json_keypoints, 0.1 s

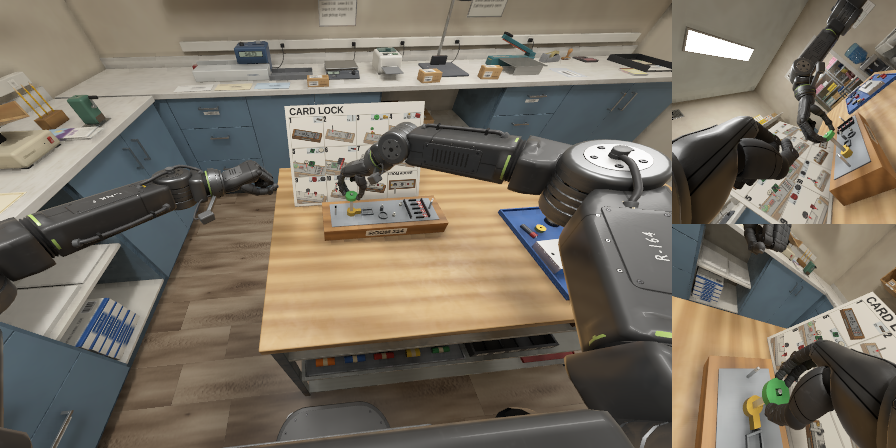R 614 -91 124, 0 1 -100, 66 75 1, 28, tips 12 18 104, 20 58 105, 5 58 105, -9 36 47, -18 35 43. L 596 107 171, 29 -62 -73, -24 69 -68, 0, tips 29 -54 85, 17 -35 54, 4 -34 54, -8 -32 49, -19 -32 46. Base. Head -5 48. Camera 132 -6 543, 66 -6 -74, -9 -100 0
{"right": {"points": [613.5, -91.6, 243.9, 598.2, -108.5, 123.7, 629.5, -72.6, 124.0], "thumb": [12.4, 18.1, 104.1], "index": [19.7, 58.4, 105.0], "middle": [4.5, 58.3, 105.4], "ring": [-8.7, 36.2, 46.7], "little": [-18.2, 35.0, 42.7]}, "left": {"points": [560.6, 181.1, 258.6, 593.3, 113.9, 164.2, 598.1, 100.1, 177.8], "thumb": [29.4, -54.5, 85.5], "index": [16.9, -34.7, 53.6], "middle": [4.4, -34.0, 53.7], "ring": [-8.2, -31.8, 49.2], "little": [-18.7, -31.7, 46.0]}, "base": [0.0, 0.0, 0.000], "head": [-0.086, 0.838]}

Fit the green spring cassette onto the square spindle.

{"right": {"points": [614.5, -91.7, 241.7, 604.2, -102.9, 121.6, 625.6, -78.3, 121.9], "thumb": [12.5, 30.1, 101.1], "index": [19.1, 52.9, 104.5], "middle": [5.3, 52.5, 103.4], "ring": [-8.9, 35.6, 47.1], "little": [-17.7, 34.2, 43.4]}, "left": {"points": [561.4, 181.0, 258.3, 594.0, 113.8, 163.8, 598.8, 99.9, 177.5], "thumb": [29.0, -55.2, 85.4], "index": [16.9, -34.7, 53.4], "middle": [4.4, -34.0, 53.6], "ring": [-8.4, -32.0, 49.7], "little": [-18.3, -31.2, 45.9]}, "base": [0.0, -0.1, 0.000]}
